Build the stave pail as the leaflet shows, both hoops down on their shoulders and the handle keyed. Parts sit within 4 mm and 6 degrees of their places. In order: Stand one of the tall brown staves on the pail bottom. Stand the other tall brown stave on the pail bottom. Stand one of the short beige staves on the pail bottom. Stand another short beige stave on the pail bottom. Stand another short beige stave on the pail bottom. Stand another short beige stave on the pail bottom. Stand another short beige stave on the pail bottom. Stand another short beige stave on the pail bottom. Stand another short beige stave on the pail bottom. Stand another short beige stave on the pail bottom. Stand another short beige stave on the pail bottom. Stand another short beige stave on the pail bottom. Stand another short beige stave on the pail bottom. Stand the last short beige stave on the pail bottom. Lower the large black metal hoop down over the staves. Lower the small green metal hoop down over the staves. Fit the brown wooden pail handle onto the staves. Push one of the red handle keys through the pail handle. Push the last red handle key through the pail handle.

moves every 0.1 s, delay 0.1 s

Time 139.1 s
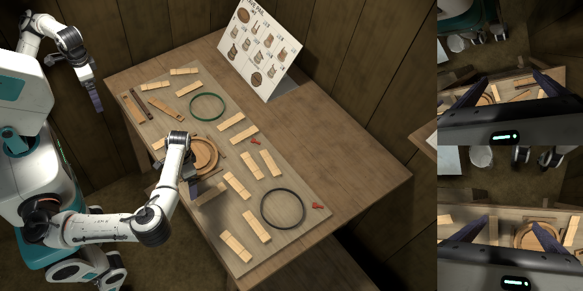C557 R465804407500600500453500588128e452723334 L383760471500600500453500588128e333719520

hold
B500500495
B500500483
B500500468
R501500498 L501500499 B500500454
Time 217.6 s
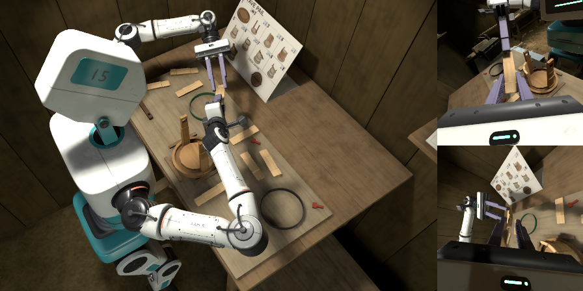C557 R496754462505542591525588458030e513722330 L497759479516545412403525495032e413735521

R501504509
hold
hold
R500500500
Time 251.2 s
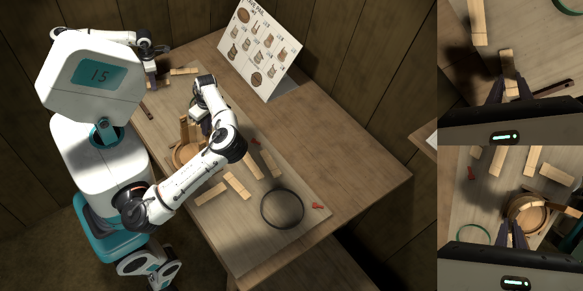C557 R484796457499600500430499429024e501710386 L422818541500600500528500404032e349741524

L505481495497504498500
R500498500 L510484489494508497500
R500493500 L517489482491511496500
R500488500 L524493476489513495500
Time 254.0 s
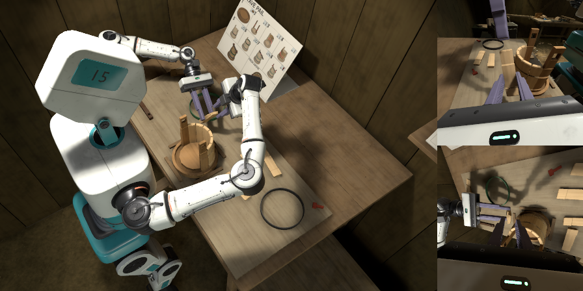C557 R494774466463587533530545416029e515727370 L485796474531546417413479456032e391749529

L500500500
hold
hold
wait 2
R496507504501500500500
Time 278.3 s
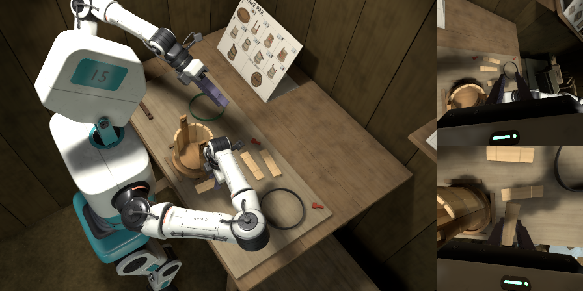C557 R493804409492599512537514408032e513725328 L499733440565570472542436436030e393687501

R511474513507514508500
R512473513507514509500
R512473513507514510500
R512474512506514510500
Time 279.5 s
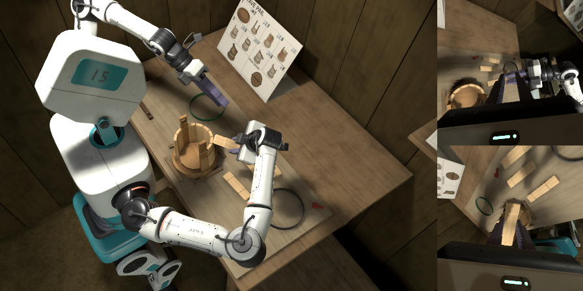C557 R508767426466580550464538415032e511725321 L499733440565570472542436436030e393687501

R512472512504511514500
R512473512504511514500
R510477511503509512500
R507482508502506509500
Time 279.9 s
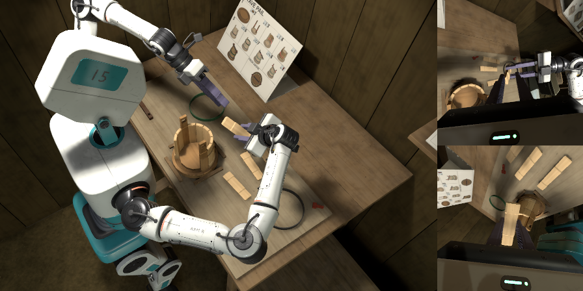C557 R514755431460569561443533425032e512725324 L499733440565570472542436436030e393687501

R504489505501504505500
R502495502501502503500
R501498501
hold
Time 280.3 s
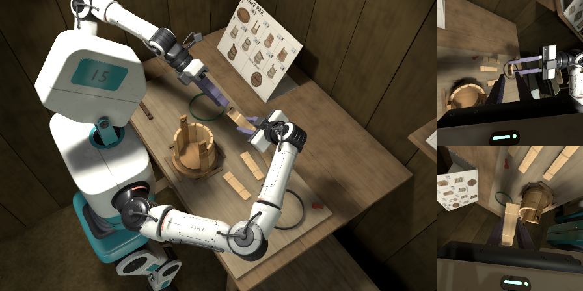C557 R515751433458564564437530428032e512725324 L499733440565570472542436436030e393687501

R500500500
hold
hold
L504504498
L508509496
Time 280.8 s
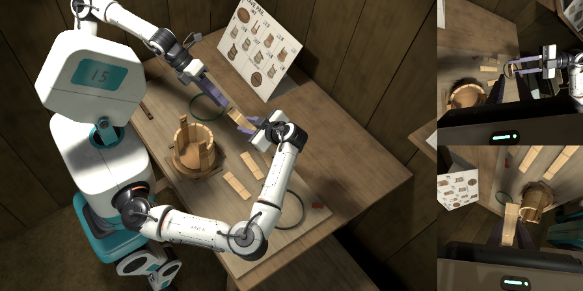C557 R515751433458564564437530428032e512725325 L500733439565571472542436436030e394687501

L511512495
L513513495
L513514495
L513513495
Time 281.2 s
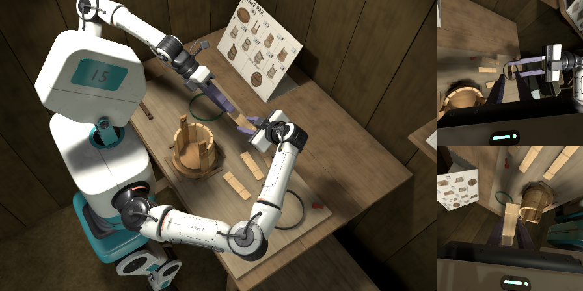C557 R515751433458564564437530428032e512725325 L505739437565571472543436436030e400687498

L510510496500500499500
L507507497
L503503499
L501501500
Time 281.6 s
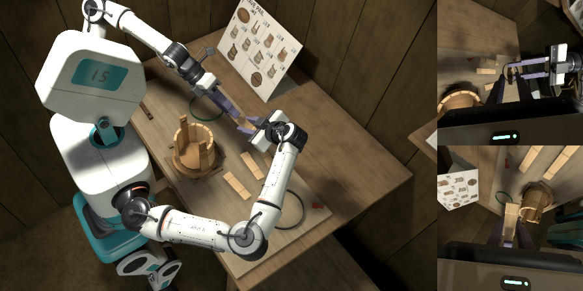C557 R515751433458564564437530428032e512725325 L509743436566570472542436436030e403687497

hold
L500500500500500500470
hold
hold
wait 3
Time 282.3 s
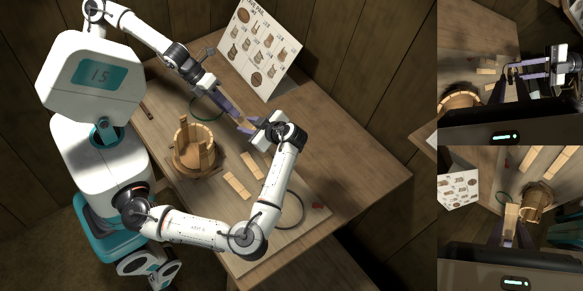C557 R515751433457564564437530428032e512725325 L509743436566570472542435436011e403687497

R500500500500500500516
hold
hold
hold
hold
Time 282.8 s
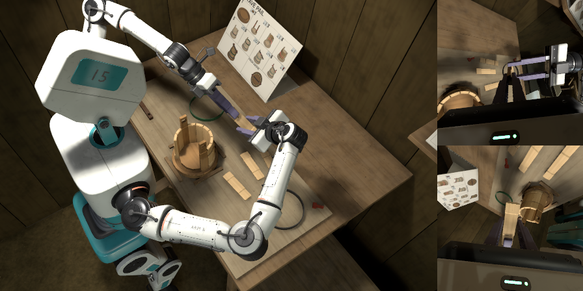C557 R515751433457564564437530428048e512725325 L509743436566570472542436436010e403687497

hold
R501499499
R503495495
R507492490499500500500
R513495485495502499500
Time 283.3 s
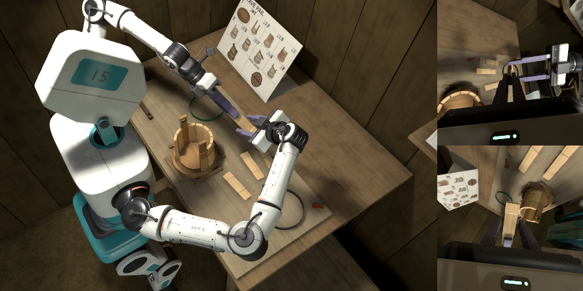C557 R516750432457564564437530428048e512725324 L509743436566570472542435436010e403687497

R517504482491504499500 L499500499
R519521484487506498500 L494502497503502503500
R521536487484507497503e500494506 L489505493507504506500
R522544490483508497500e502494511 L482510488510507508500
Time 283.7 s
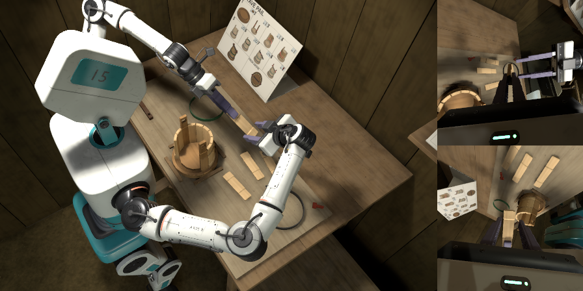C557 R524755425463574556433520429048e512722325 L507743435563573473543439433010e404686496

R522545493483509496500 L475515484511508510500
R520545498484509495500 L473519483511509511500
R519544501484509495494 L475522484511509511500
R519544504485510495500 L477525485510510512500
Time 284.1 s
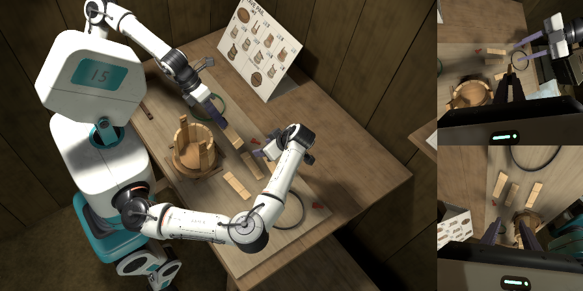C557 R533775422474588539424506435051e514722333 L496750428548585480541458419010e408684490

R518543508485510494500 L478527486509510512500
R516543511485510493505 L479527487508510511500
R515541515486510493500 L479528489508510512500
R513540517487510493500 L480528489508511512500
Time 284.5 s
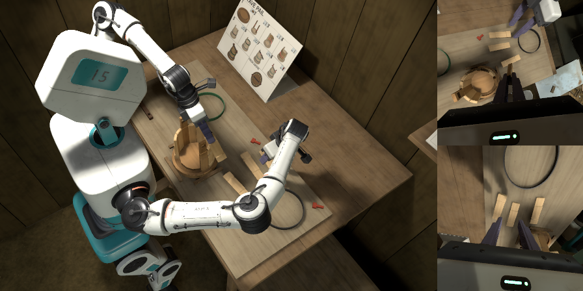C557 R541794426486597520415499447045e516723349 L486762422530595487533477409010e416686484

R512538519487510492500 L482529489508511512500
R510531518489509492500 L482530490507510512500
R507523515492507494500 L482529493506510512500e521510484
R504514509495504496500 L486527500505509511500
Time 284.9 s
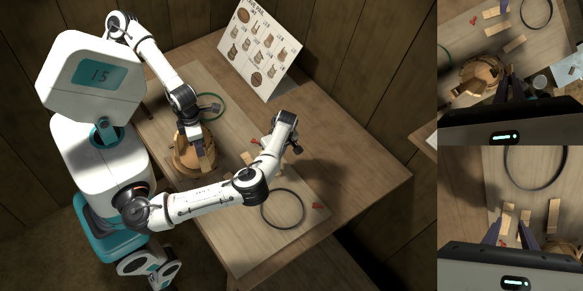C557 R546810434497600503409499459046e515727368 L478776418510599496520494402010e426690476

R502506505498502498500 L490525508503507508500
R501502502 L493521515502504504500
L496517518
L498513516500500500500
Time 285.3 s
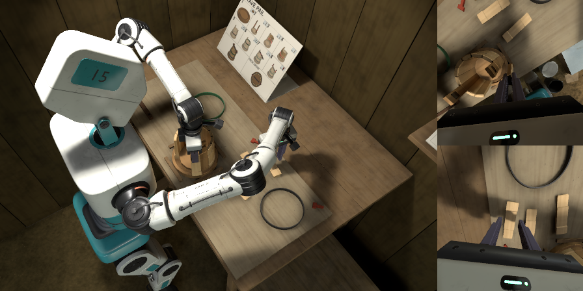C557 R547813436500600500407500462046e515728370 L474786422500600500512500401010e430694479

L498509513
L499506508
L500503504
hold
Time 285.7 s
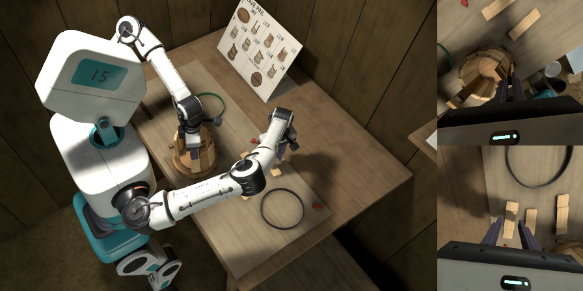C557 R547813436500600500407500462046e515727370 L473790427500600500512500401010e429695482

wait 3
L500500500
hold
hold
R500507500 L500502502
R499514501500500499500 L500505503500500501500
R499518501 L500506503
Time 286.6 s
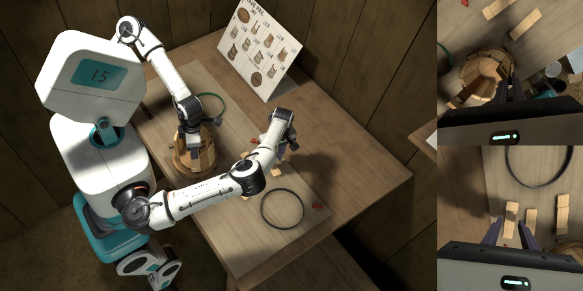C557 R547815436500600500407500462046e515729370 L473790428500600500512500401010e429696482

R500518500e500505504 L500505502
R500515500 L500505501
R500509500500500500460 L500506500
R500505500500500500460 L500507500
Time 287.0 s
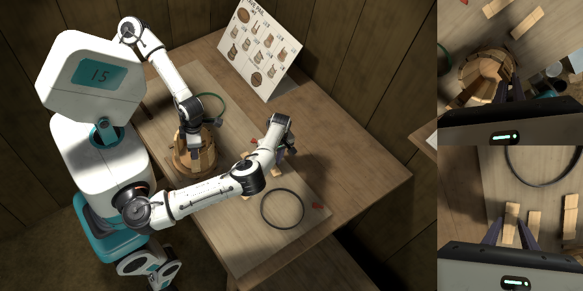C557 R546821436500600500407500462046e515731372 L473793429499600500512500401010e430696482

R500502500500500500460 L500507500
L499506500
R500500499500500500467 L500504500
L500502500
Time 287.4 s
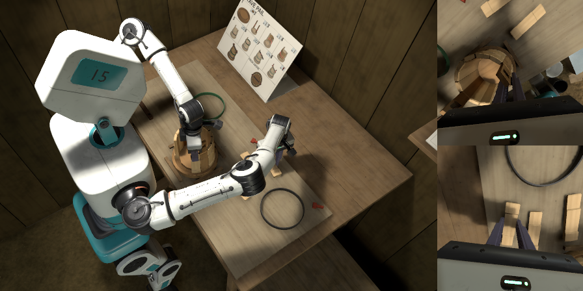C557 R547822436500600500407500462032e515731372 L473795429499600500512500401010e431697482

hold
hold
R500495501 L500502500500500500514
R500489501
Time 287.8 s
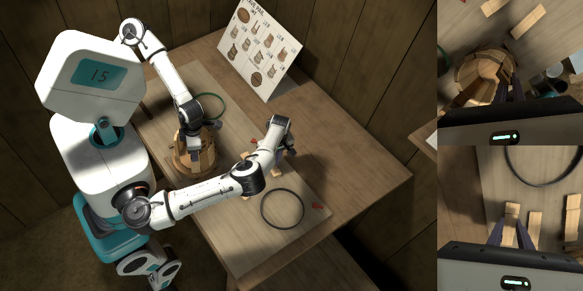C557 R547821436500600500407500462032e515731372 L473795429499600500512500401010e431697482

R500484500
R500482500
R496480499504501502500
R489478497509503503500 L501499500
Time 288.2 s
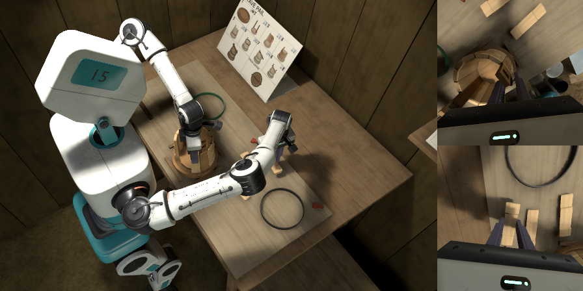C557 R546814436500600502407501463032e515727369 L473796429499600500512500401024e431697482

R481476493513504504500 L500492500
R475477491515504505500 L500484500
R472477490516504506500 L500477500
R471476490516505506500 L500474500
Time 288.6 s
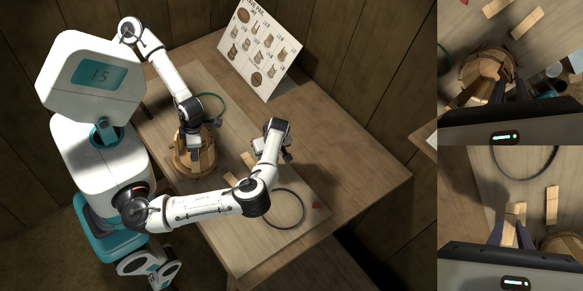C557 R536803432495597525405503469032e516721346 L473790429499600500512500401024e429695483

R471476490515505506500 L500472500
R471476490515504507500 L500471500500500500505
R471475490516503508500 L500471500
R472475489516503507500 L501472500499500501500
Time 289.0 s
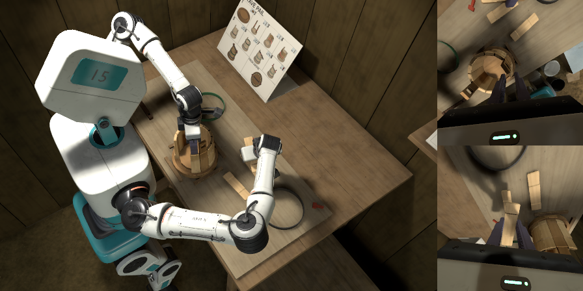C557 R523792428489587548403501476032e512723324 L473777429500600500512500401024e425692483

R472475489515504507500 L505473500495499500500e492497506
R471476489515504508500 L511474501490499500500e492502514
R472475489515503508500 L519478504485499500500
R473475489515503508500 L527482506482498500500
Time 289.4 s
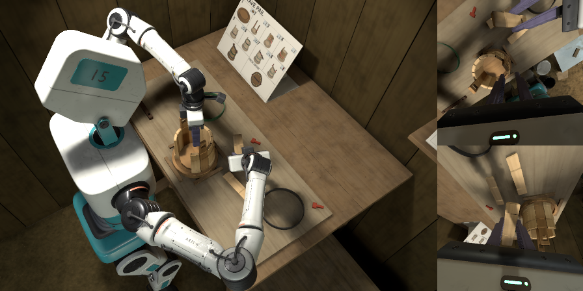C557 R510781423485572568402496482032e503731304 L478765429500599486513486402029e423693489

R477479491513502507500 L530484507481497500500
R482484493510501506500 L530483506482498499500
R489490496506500504500 L530483507482498499500
R495496498503500502500 L530483507482498499500
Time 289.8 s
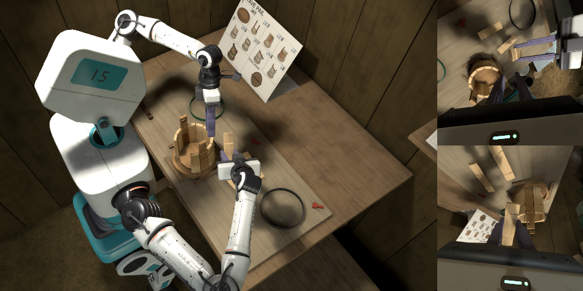C557 R502773420482559579402491484032e496738294 L492758432501591458517459410029e426704497

R498499499 L526486506484498500500
L519489504488498500500
L511493502493499500500
L506496501497500500500
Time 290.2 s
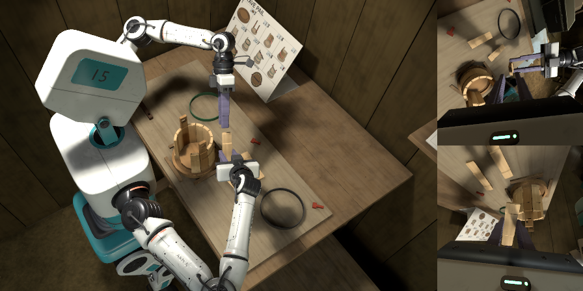C557 R501773420481558579402490484032e495738294 L500753434501581442519443420029e430711498

hold
hold
hold
hold
hold
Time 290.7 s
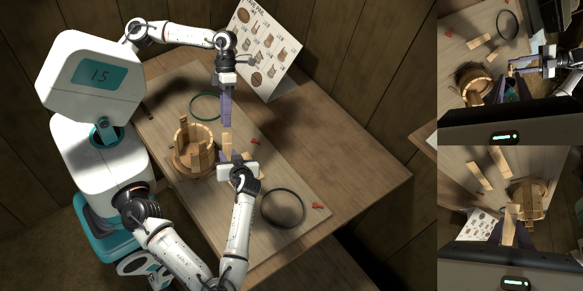C557 R501773420481558579402490484032e495738294 L501752434501581441519442421029e430711498

L500507495
L501514490500499500500
L501520486
L501521485
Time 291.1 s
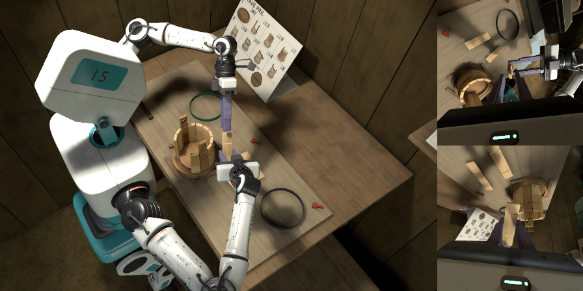C557 R501773420481558579402490484032e495738294 L501758430502581441519442421029e431712498

L501518488
L501512492
L500506495
hold
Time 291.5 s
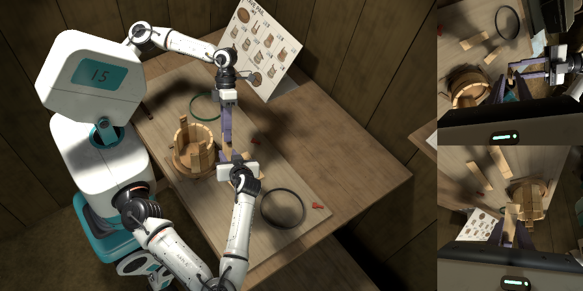C557 R501773420481558579402490484032e495738294 L501763426502581441519442421029e433714498

hold
L500500501500500500470
hold
hold
hold
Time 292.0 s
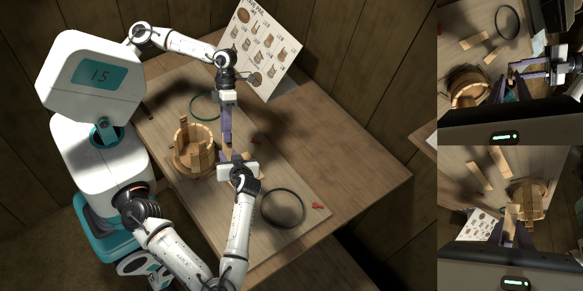C557 R501773420481558579402490484032e495738294 L501764426502581441519442421011e433714498

hold
hold
R500500500500500500516
hold
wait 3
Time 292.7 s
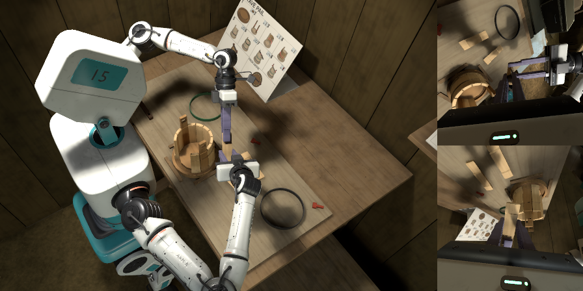C557 R501773420481558579402490484042e495738294 L501764426502581441519442421010e433715498

hold
R500499499
R502495493
R503490487
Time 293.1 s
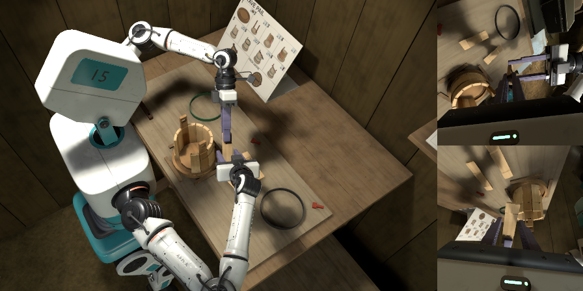C557 R502772418481558579402490484048e494739293 L501764426502581441519442421010e433714498

R505485481
R506484478 L499500499501500500500
R508491482497498498500 L495499499504502498500
R510501491493496496503 L488498498507505497500
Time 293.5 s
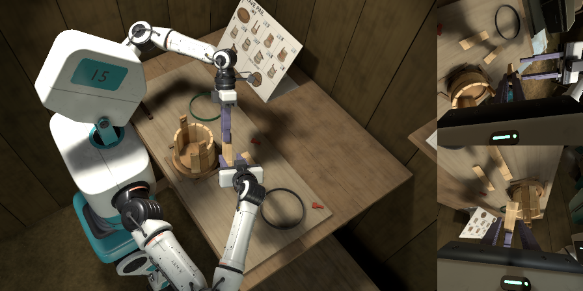C557 R504767410481560578402491483048e490741289 L500764426502583444517444419010e432713498

R513516505491495494500 L478497496510507496500e490478495
R515530517490494493500e525477528 L469499493512509496500
R516535522489493493500 L466502491513510496500
R517535523489494493503 L466506492513510496500
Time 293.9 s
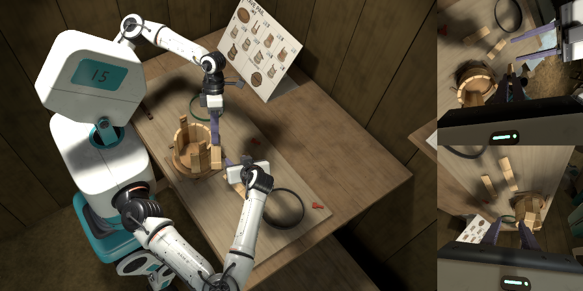C557 R511777415480572566403497474051e500733300 L488763423502591459503459409010e427703496

R516536523489494493495 L467511493513510497500
R516535522489493493500 L468515493513511498500
R516535522489493494500 L470518493513511499500
R516535522490493494505 L472521493513511499500
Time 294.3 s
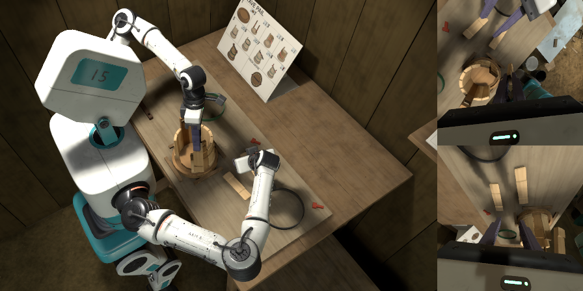C557 R518793425481584550407500464051e511727320 L474770420501598478486478403010e424696491

R517535522490492494500 L473523494513511499500
R516534521490492495500 L475524496512510499500
R513528518491494495500 L483524503510509500500
R511522514493496496500 L492523511508507501500
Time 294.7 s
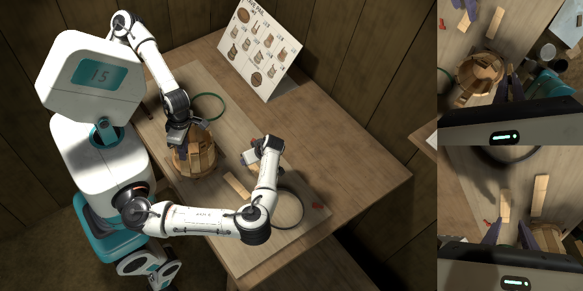C557 R525807434482592534412500453046e517727341 L464780419501600497471497404010e426693483

R507514509496497497500 L500520516
R503507504498499499500 L504516517501501500500
L505513515
R501500500 L504510512
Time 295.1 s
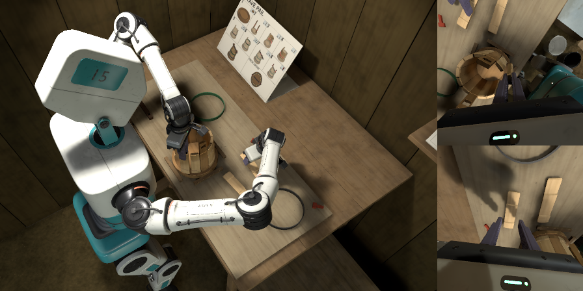C557 R527811436483594530413499451046e518729347 L465788426500600500468500405010e427696486

L503506508
L501503504
hold
hold
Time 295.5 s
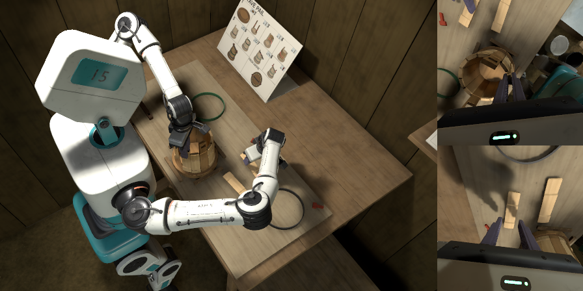C557 R527811436483594530413500451046e518729347 L465790428500600500468500405010e427697487

hold
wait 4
R500507501 L502502501
R499515501500500499500 L504505502
R499519501 L504506502
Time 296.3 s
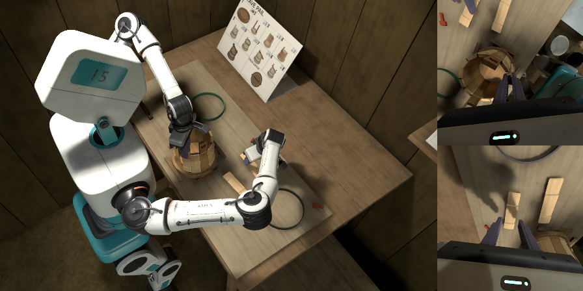C557 R527815437483594530413500451046e518730347 L466791429500600500468500405010e428697488

R500518501 L502505501
R500514500 L500505501e500499499
R500510500500500500460 L500506500e500499498
R500505500500500500460e500499503 L500507500
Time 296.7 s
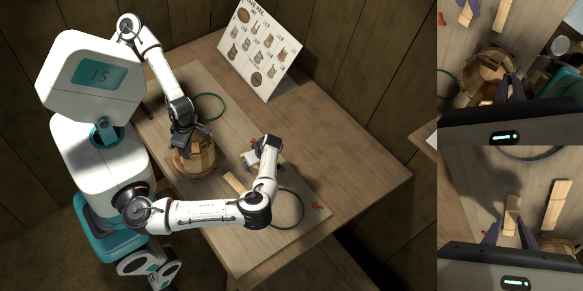C557 R527821437484594530413500451046e518733348 L467793429500600500468500405010e428697487

R500502500500500500460 L500507500
L500506500
R500500500500500500467 L500504500
hold
